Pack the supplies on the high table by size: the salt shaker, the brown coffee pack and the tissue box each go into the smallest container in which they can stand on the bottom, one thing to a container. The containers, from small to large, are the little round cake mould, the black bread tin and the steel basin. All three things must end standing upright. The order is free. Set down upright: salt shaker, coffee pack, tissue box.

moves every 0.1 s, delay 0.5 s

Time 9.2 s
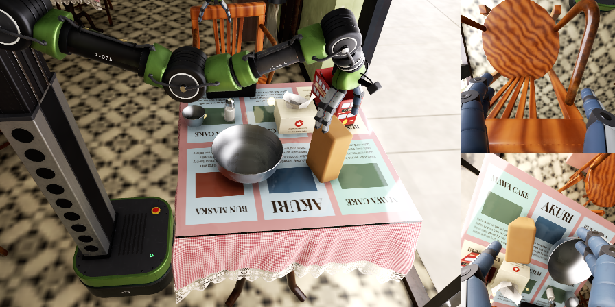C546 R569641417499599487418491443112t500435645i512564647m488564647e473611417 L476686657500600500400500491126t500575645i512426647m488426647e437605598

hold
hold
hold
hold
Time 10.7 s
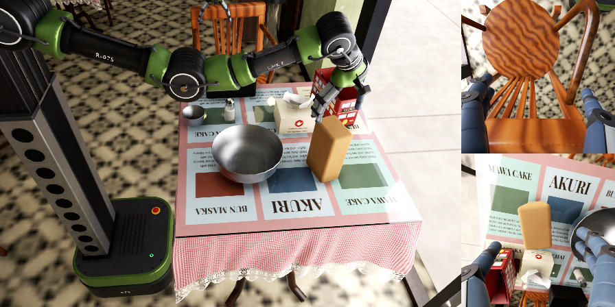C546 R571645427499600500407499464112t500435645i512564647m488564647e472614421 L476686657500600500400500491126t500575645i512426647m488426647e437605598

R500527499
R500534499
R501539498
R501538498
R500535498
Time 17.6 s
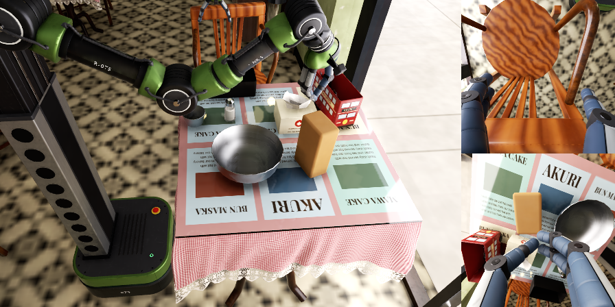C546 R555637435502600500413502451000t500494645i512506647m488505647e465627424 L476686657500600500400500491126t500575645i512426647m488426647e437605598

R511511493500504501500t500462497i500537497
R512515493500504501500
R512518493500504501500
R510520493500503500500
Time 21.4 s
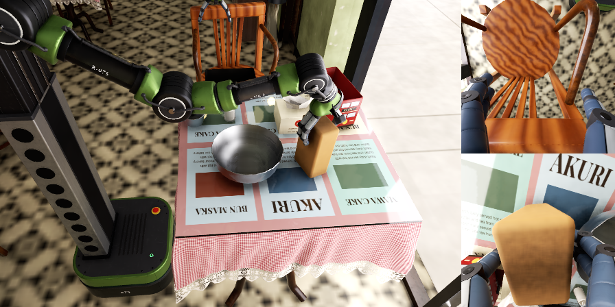C546 R564671432500600500409500458071t500456645i512545647m488543646e462632423 L476686657500600500400500491126t500575645i512426647m488426647e437605598

Rt500501500i500499500m500499500
Rt500516497i500490498m500488498
Rt500529493i500480497m500478496
Rt500535489i500474494m500473494
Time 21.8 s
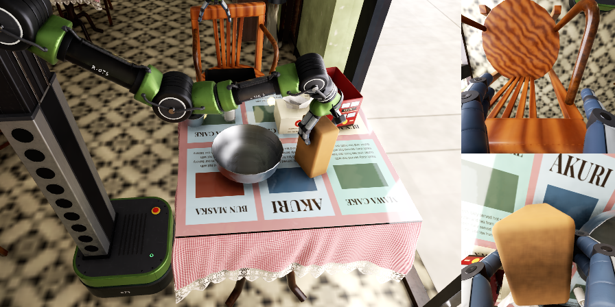C546 R564671432500600500409500458063t500460646i512541647m488539646e462632423 L476686657500600500400500491126t500575645i512426647m488426647e437605598

Ri500474494
Rt500534489i500472493m500471493
R498497498
R498495498
R498492498
R499489499
R499488499
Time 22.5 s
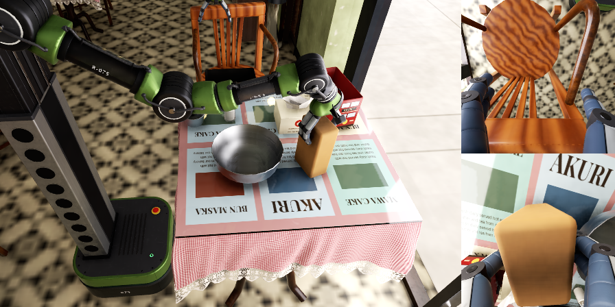C546 R564671432500600500409500458057t500464644i512538646m488538647e462632423 L477686657500600500400500491126t500575645i512426647m488426647e437605598

R499488499
R498490499
hold
hold
hold
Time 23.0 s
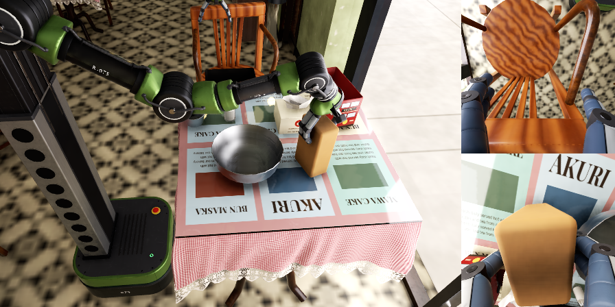C546 R564670432500600500409500458057t500464644i512538646m488538647e462632423 L477686657500600500400500491126t500575645i512426647m488426647e437605598

R498497499
R498493499
R498489499
R498483499
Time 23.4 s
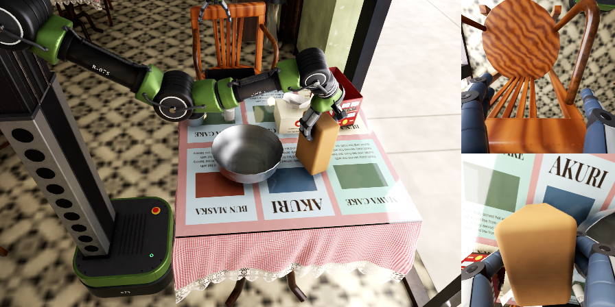C546 R564667432500600500409500458057t500464644i512538646m488538647e463631423 L477686657500600500400500491126t500575645i512426647m488426647e437605598

R497479499
R496473500
R494468500
R491463501
R486460503
R481459505500498500500
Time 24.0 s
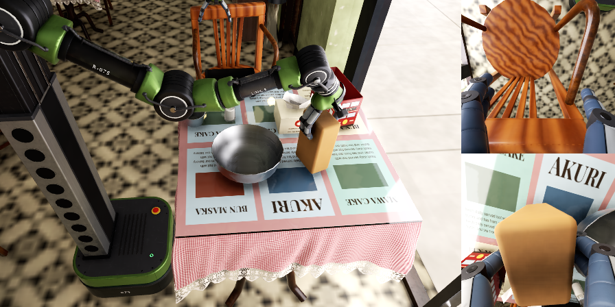C546 R564665432500600500409500458057t500464644i512538646m488538647e463631423 L477686657500600500400500491126t500575645i512426647m488426647e437605598

R476460508500496500500
R472464512500493500500
R469469515501491501500
R466474519501488501500
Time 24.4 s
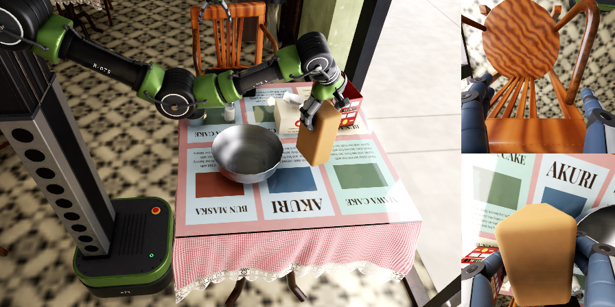C546 R562655432500600500409500458057t500464644i512538646m488538647e464629423 L477686657500600500400500491126t500575645i512426647m488426647e437605598

R465479521500486501500
R465483524500485501500
R466486526500484501500
R466489528501484501500
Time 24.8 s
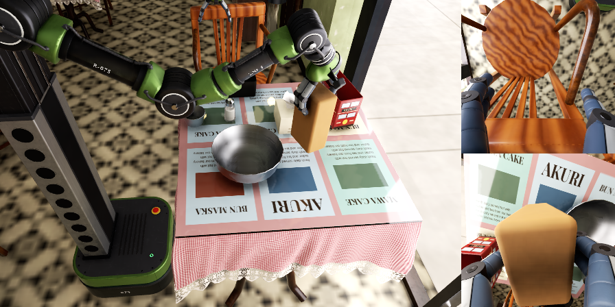C546 R555642435501600500411501454057t500464644i512538646m488538647e463630425 L477686657500600500400500491126t500575645i512426647m488426647e437605598

R466492529500483500500
R467493532500483500500
R468495533500483500500
R470497534501484501500
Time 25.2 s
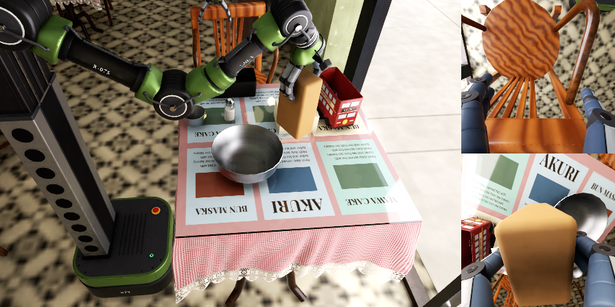C546 R545637442500600500418500442057t500464644i512538646m488538647e461633427 L477686657500600500400500491126t500575645i512426647m488426647e437605598

R471498533501484501500
R472499534501484501500
R473500535500484500500
R475500537500484500500
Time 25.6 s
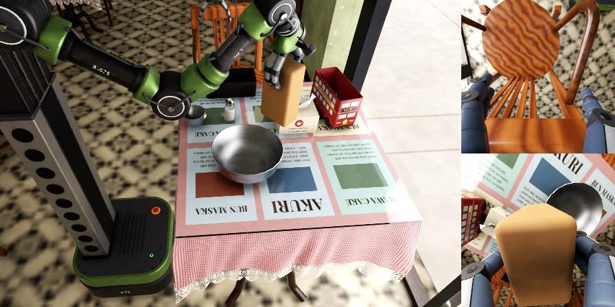C546 R533634453501600500432500426057t500464644i512538646m488538647e457637432 L477686657500600500400500491126t500575645i512426647m488426647e437605598

R476500538500485500500
R477500539500485501500
R478500539500486501500
R479500539500486500500
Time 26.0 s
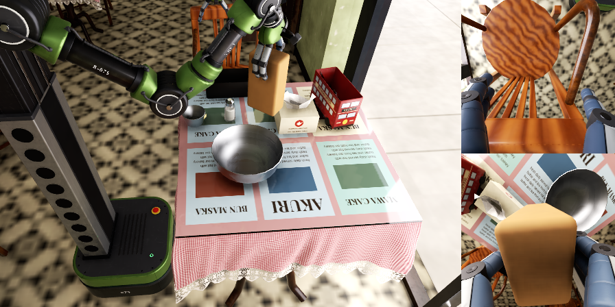C546 R524634464500600500447500415057t500464644i512538646m488538647e454640437 L477686657500600500400500491126t500575645i512426647m488426647e437605598

R479501540501486500500
R480501540501486500500
R480501541501487500500
R482501541500487500500
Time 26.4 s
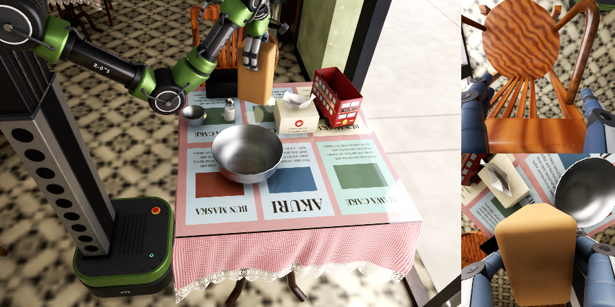C546 R516635477500600500462500407057t500464644i512538646m488538647e452641443 L477686657500600500400500491126t500575645i512426647m488426647e437605598

R482501541500488500500
R483502541500488500500
R484503540501489500500
R485504540501489500500
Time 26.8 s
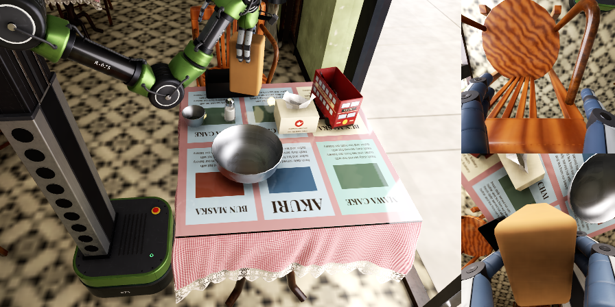C546 R510636491500600500478500403057t500464644i512538646m488538647e449641450 L477686657500600500400500491126t500575645i512426647m488426647e437605598

R487504540501490500500
R488504541501491500500
R489504541500492500500
R490505538500494500500
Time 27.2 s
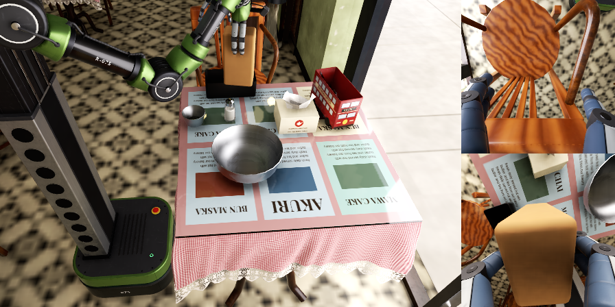C546 R505637503500600499490499401057t500464644i512538646m488538647e447640455 L477686657500600500400500491126t500575645i512426647m488426647e437605598

R491506534500496500500
R493506528501497500500
R495507522
R496506516
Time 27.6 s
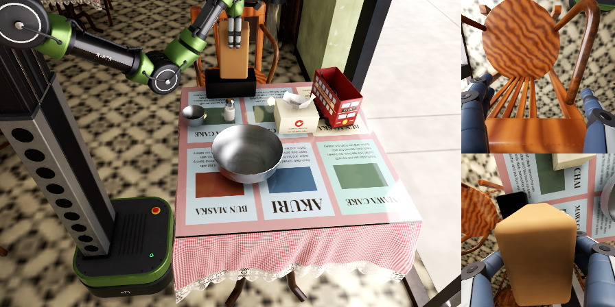C546 R501639517500600500502500400057t500464644i512538646m488538647e445638462 L477686657500600500400500491126t500575645i512426647m488426647e437605597

R497505511
R498502506
hold
hold
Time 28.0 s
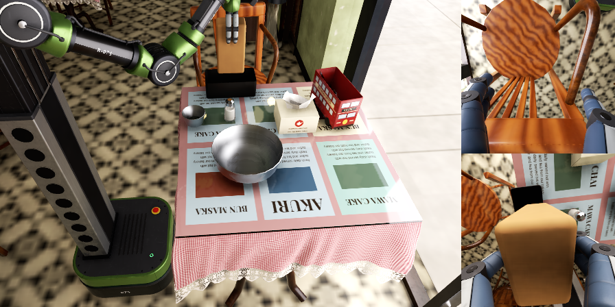C546 R498642529499600499508500400057t500464644i512538646m488538647e444636468 L477686657500600500400500491126t500575645i512426647m488426647e437605597

hold
R498503498
R498509498500500499500
R498517498t500533490
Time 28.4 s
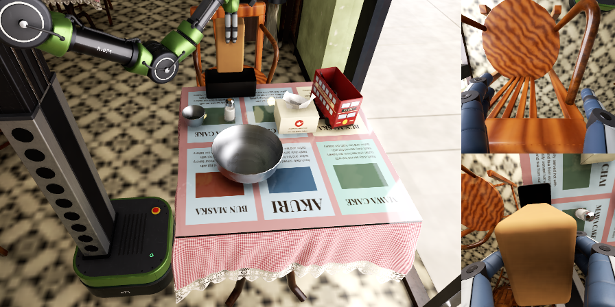C546 R497644534499600500509500400057t500464644i512538646m488538647e443635470 L477686657500600500400500491126t500575645i512426647m488426647e437605597

R498523498
R498527499500500499500
R498529499
R498529498
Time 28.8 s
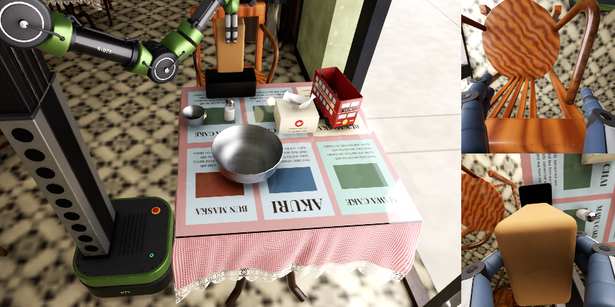C546 R497645534499600500509500400057t500464644i512538646m488538647e443635469 L477686657500600500400500491126t500575645i512426647m488426647e437605597

R498528498
R498526498
R499522499
R499517499
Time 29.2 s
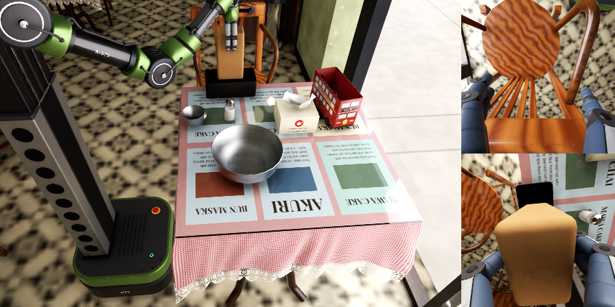C546 R497653534500600500509500400057t500464644i512538646m488538647e440639468 L477686657500600500400500491126t500575645i512426647m488426647e437605597

R499512499
R499506499
hold
hold
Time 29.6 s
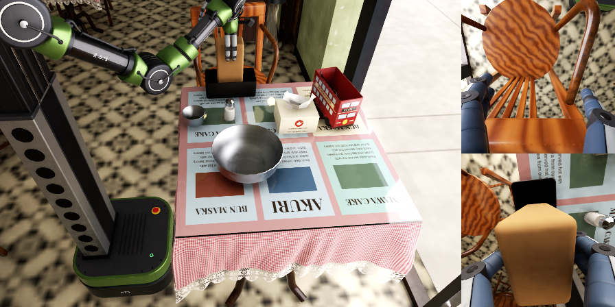C546 R497663534500600500509500400057t500464644i512538646m488538647e438643466 L477686657500600500400500491126t500575645i512426647m488426647e437605597

hold
hold
R499499498
R499500498
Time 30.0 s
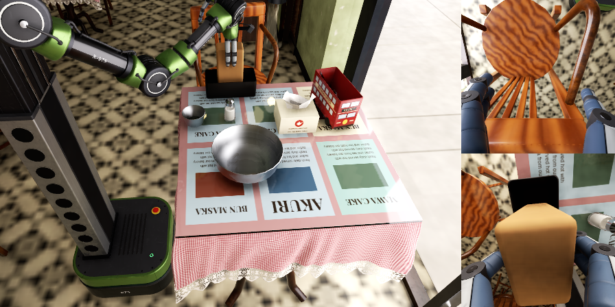C546 R497668534500600500509500400057t500464644i512538646m488538647e436644465 L477686657500600500400500491126t500575645i512426647m488426647e437605597

R499502498
R499502499
R498502499
R498502499
R498502498
R498502498
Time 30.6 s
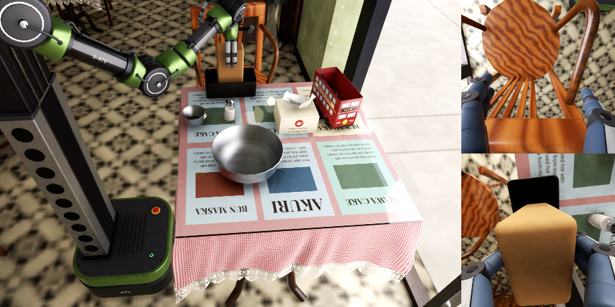C546 R497669534501600500509500400057t500464644i512538646m488538647e436645465 L477686657500600500400500491126t500575645i512426647m488426647e437605597

R499497498
hold
hold
hold
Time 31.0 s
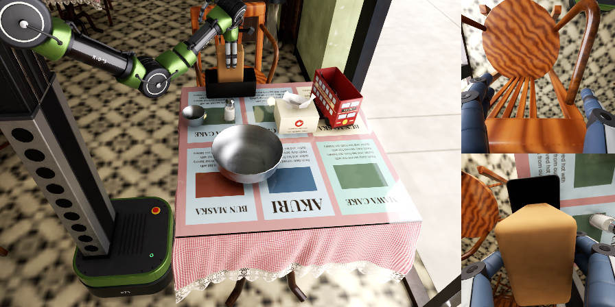C546 R497670534501600500509500400057t500464644i512538646m488538647e436645464 L477686657500600500400500491126t500575645i512426647m488426647e437605597

R498498499
hold
R498499499t500526493i500477495m500476495
R498500498t500510499i500491499m500491499
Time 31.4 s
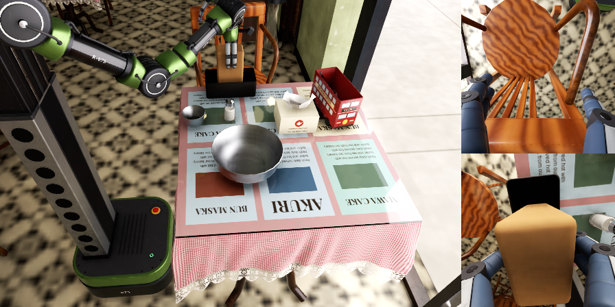C546 R497670534500600500509500400057t500464644i512538646m488538646e436645464 L476686657500600500400500491126t500575645i512426647m488426647e437605597

Rt500499500i500501500m500501500
Rt500498500i500502500m500502500
Rt500498500i500503500m500503500
R499500498t500497500i500504500m500504500
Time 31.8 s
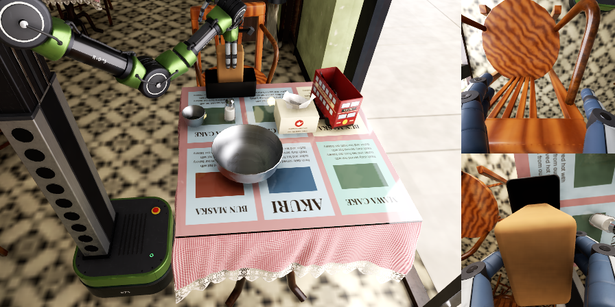C546 R497670534501600500509500400057t500463644i512538646m488538646e436645464 L477686657500600500400500491126t500575645i512426647m488426647e437605597

Rt500488500i500511500m500511500
Rt500484500i500512500m500512500
Rt500489500i500509500
Rt500496500
hold
R499497499
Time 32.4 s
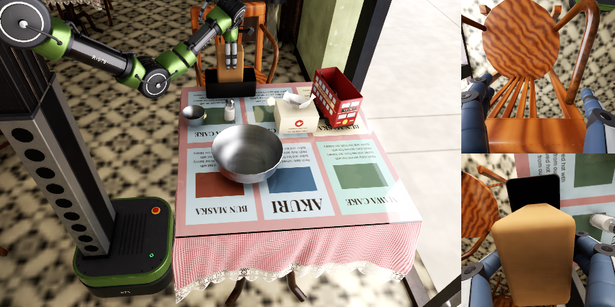C546 R497670534501600500509500400070t500456645i512544646m488544647e436645464 L477686657500600500400500491126t500575645i512426647m488426647e437605597

R499492499
R498485499
R498478499
R498470499
R499461499
